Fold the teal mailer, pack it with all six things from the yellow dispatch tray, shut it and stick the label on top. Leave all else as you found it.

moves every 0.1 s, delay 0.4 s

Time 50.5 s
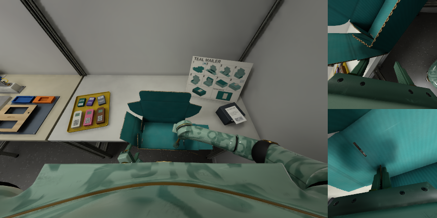C557 R528668323510593536404499529002e585599273 L459666294510563577532571437070e446595190 E500557

L509482507495501499500e504504506
L507479506497501499500e498502503
L505478503e499500499
L510481502e502499498
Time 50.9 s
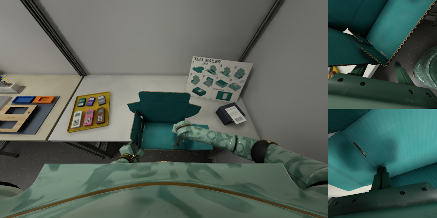C557 R528668323510593536404499529002e585599273 L463660297516574565534558426070e448597193 E500557

L516486501e502499499
L517490502e502499500
L514496503e501500501
Le499501502
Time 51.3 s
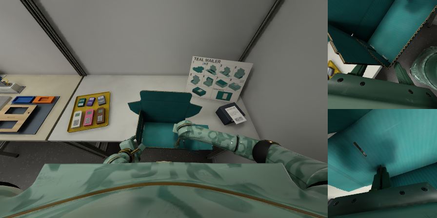C557 R528668323508593536404497529002e586599273 L466651298517576563534555424070e448597193 E500557

hold
hold
L506499503501504499500
L502499504501505499500
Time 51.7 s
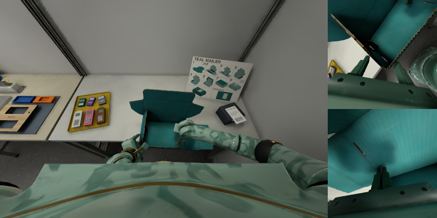C557 R528668323506593535404495529003e588598273 L469650298515576563535556425070e451596193 E500557

L498499504501505499500
L496499504502504499500
L494498503502503499500
L493498501
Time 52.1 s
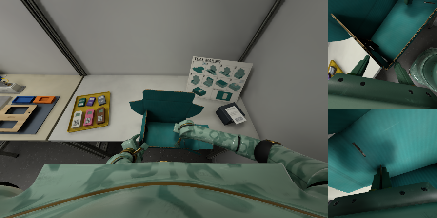C557 R528668323506593536404495529003e587599273 L468650298516576563535555424070e448597193 E500557

L495499500
hold
hold
hold
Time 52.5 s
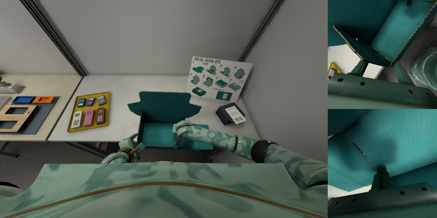C557 R528668323511593536404500529002e585599273 L465649299519575564533556424070e443598193 E500557

L500500501
Le488503502
Le472505505
Le465505509
Le463504511
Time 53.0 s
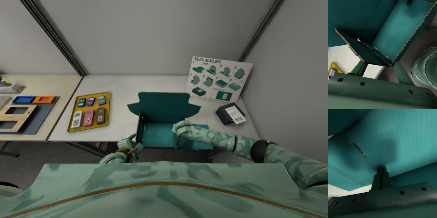C557 R528668323511593536404500529002e585599273 L464649299519575564533556424070e442598193 E500557

Le463504514
Le466503515
hold
hold
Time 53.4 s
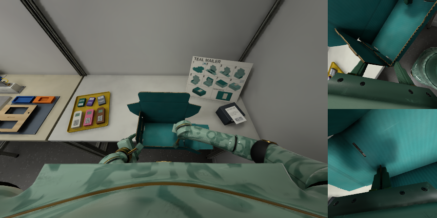C557 R528668323511593536404500529002e585599273 L464649299519575564533556424070e428600197 E500557

hold
L508499503499501500500
L516498505e524505501
L520498505
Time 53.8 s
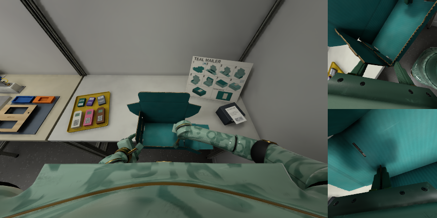C557 R528668323511593536404500529002e585599273 L464649299519575564533556424070e420600200 E500557

L520500503500501501500
L519503502
L518504502
L515506501
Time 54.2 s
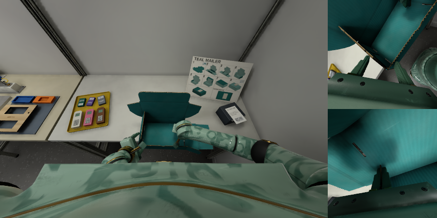C557 R528668323511593536404500529002e585599273 L469648300519575563532556423070e427602200 E500557

L511509501
L506512501
L501514502
R499510496 L499515502499500500500e496502505
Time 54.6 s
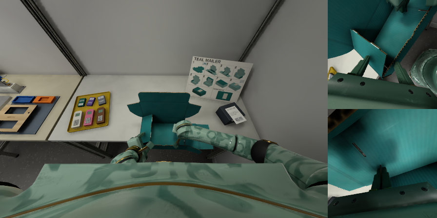C557 R528668323511593536404500529002e585599273 L476650300519575563531556423070e433603201 E500557

L499516501e496502505
L499518502e498503504
L498524501497500501500e500504506
L497530499493503506500e499506511
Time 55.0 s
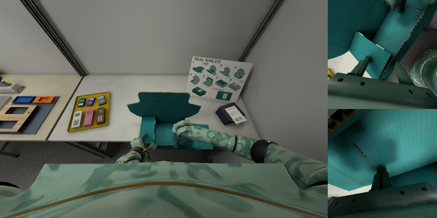C557 R528668323511593536404500529002e585599274 L477654300520575563531556423070e433603202 E500557

L494535497488507511500
R500501503500500500500 L500500503499499498509
hold
hold
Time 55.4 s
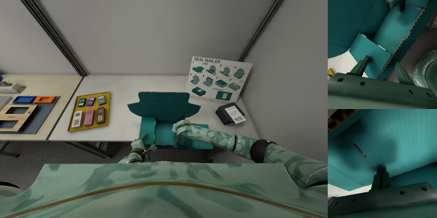C557 R528669324511593536404500529002e584599275 L477655301518572567528561426073e433603203 E500557

R500501499500500500500 L500503500
hold
L499502499497500499500
R499502500 L498501498495499498500
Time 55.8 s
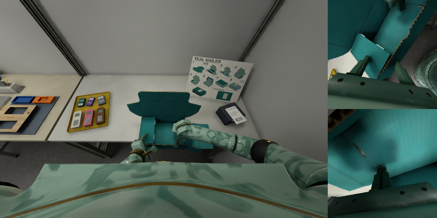C557 R528668323511593535404500529002e585599273 L477654300518572567529562427073e433603200 E500557

R499503500 L497501497494498498500
L498503497
R500504499 L498506497497499499500
R500505499 L499508498
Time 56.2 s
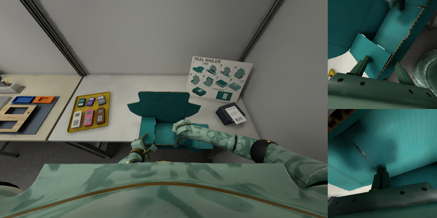C557 R528668323511593535404500529002e584599273 L477654300519574565530559425073e433603201 E500557

L500509499
R500506500 L500511499
R500507500 L500511499
hold
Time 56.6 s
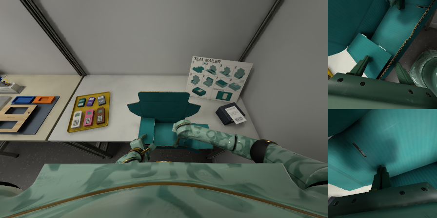C557 R528668323511593536404500529002e584599273 L476656299519576563532555423073e433603201 E500557

L498505500
hold
hold
hold
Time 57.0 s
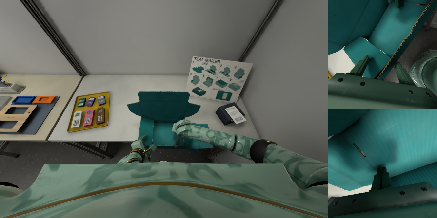C557 R528668324511593536404500529002e584599274 L477658300519575563532556424073e434603202 E500557

L498510499
L498516499497500502500e498502505
L496518497494504508500
L494515495492510513500
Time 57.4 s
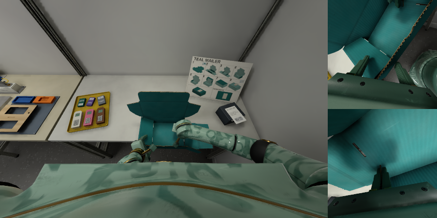C557 R528668324511593536404500529002e584599274 L477658299520575563532556423073e434603202 E500557

L492510495492517517500
L490504498494523519500
L489501499496525518500e477506520
L490500500496526517500e477505520
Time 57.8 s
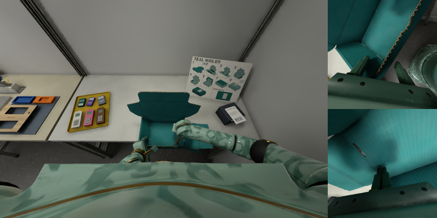C557 R528669324511593536404500529002e584599273 L476664298516581557520554418072e433605205 E500557

L490500501497526518500e481504521
L491500503498525517500e483503521
L492499506498524516500e485502522
L492499510498523515500
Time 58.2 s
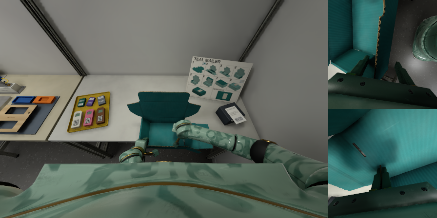C557 R528668324511593536404500529002e584599273 L472665297512588546475548416072e424607213 E500557

R500508500 L492499512499523514500
L493499513499524514500
L493499515499525515500
L494499516499523515500
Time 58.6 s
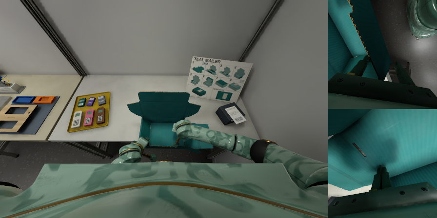C557 R528669324511593536404500529002e584599274 L469665299506591541435535432072e417608223 E500557

L495499517499519514500e495501527
L497500519500516512500e498501526
L498501520500515511500
L499501519499514511500
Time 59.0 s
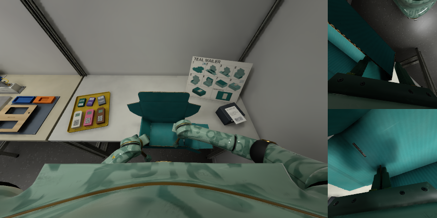C557 R528669324511593536404500529002e584599274 L467664305501592539410518461072e413609233 E500557

L499501519499514511500
L499501519500513510500
L499501512500508506500
hold
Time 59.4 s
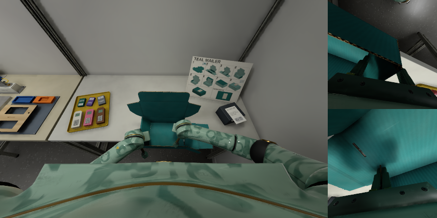C557 R528668324511593536404500529002e584599274 L466664312494592540401501485072e414609244 E500557

L499500501500500501500
hold
hold
L500501504504500499460
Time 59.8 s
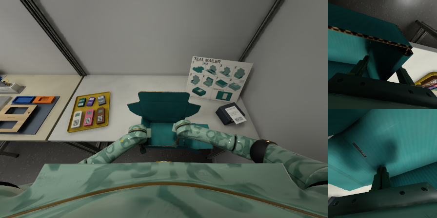C557 R528668324511593536404500529002e584599273 L466664317491591541400491498072e414608249 E500557

L501502506507501499460
L501502506506501499460
L499501506505501498465
R501508499 L499502505504502497500
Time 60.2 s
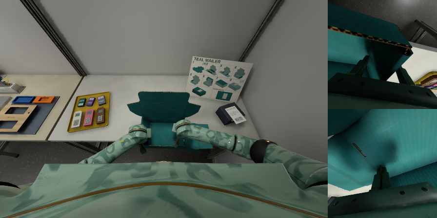C557 R528668324511593536404500529002e584599274 L466664318491590543400492497064e414608249 E500557

L502503503502501497500
hold
L501502503501498501500
hold
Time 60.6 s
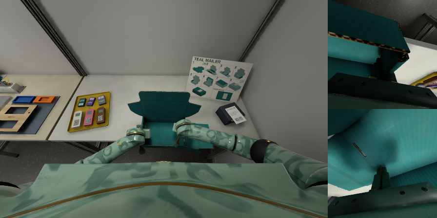C557 R529668324511593536404500529002e585599274 L467664319500587549400499502009e409607250 E500557

hold
L500507503501498501508
L499510503
L499513503e503501503
L499514502500498501508
L499512502500498501508
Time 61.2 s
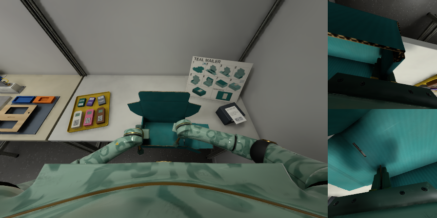C557 R528668324511593536404500529002e584599274 L466664319501587549400500503009e408606249 E500557

L499511502
L499511502
hold
L499510502
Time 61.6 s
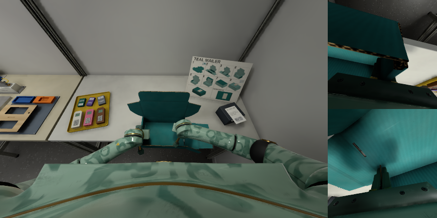C557 R528668324511593536404500529002e584599274 L466666320501587550400500502010e408606250 E500557

hold
R499507498500499500540 L499509502502499501490
R495504498500493500540 L499508502
R494500499501488499540 L498507502
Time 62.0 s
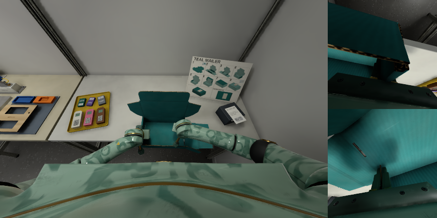C557 R528668324511593536404500529002e584599274 L466667320501587549400500502010e408606251 E500557

R495495500502486500528 L497505502501498501500
R490490501502485500500
R486488501499488500500 L498504502
R483489503496493500500
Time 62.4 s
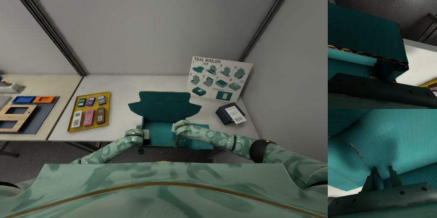C557 R526668323509593537403500523042e585599274 L467667319502587549400500503009e408606250 E500557

R479493506496497500500e485497513
R477496510499499500500 L499504501
R479498514502500500500
R484499515504500500500
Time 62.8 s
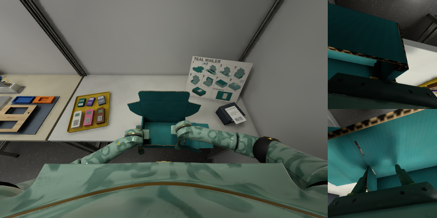C557 R521664323502593538400500504070e585597277 L466667319500587549400500501009e408606250 E500557

R490499510504500500500
R494500500
R499500480498500501500
R504501462493500501500
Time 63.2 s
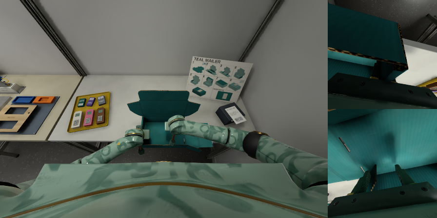C557 R512663328501593538400500502070e576597281 L466667319500587549400500501009e409606250 E500557

R514501454488500500500e519503486
R524502454486500500500e527498487
R536503467487500500500
R545503481490500500500
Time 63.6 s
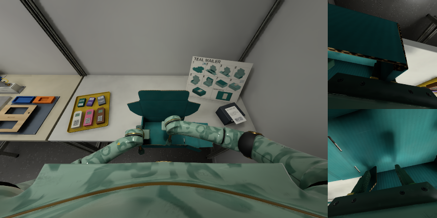C557 R511663323501593537400500502070e577599277 L466667319500587549400500501009e409606250 E500557

R551503489492500500500
R553502493493500499500
R554502494494500499500
R552502493494500500500
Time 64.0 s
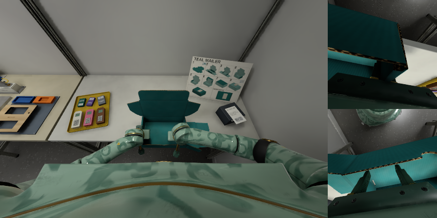C557 R523663307500598520400499502070e592596272 L466667319500587549400500501009e409606250 E500557

R552502491493500500500
R551502488493500500500
R543502480493500500500
R530502471494500500500
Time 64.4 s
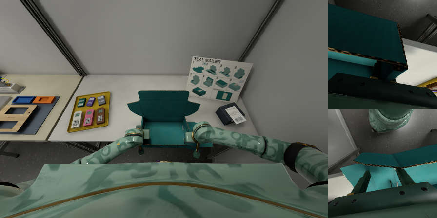C557 R546664303500599511400500502070e609587266 L466667319500587549400500501009e408606250 E500557

R512502462495500500500
R495501457496500500500e506496489
R480501465497500499500
R469501480497500499500
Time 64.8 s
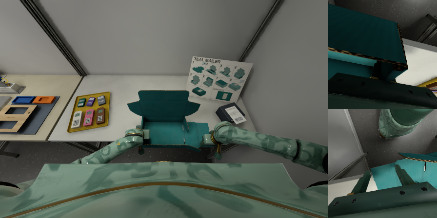C557 R566665295500600501400500502070e621577258 L466667319500587549400499501009e408606250 E500557

R465501499
R469501516498500500500
R485501524498500500500
R501502528498500500500
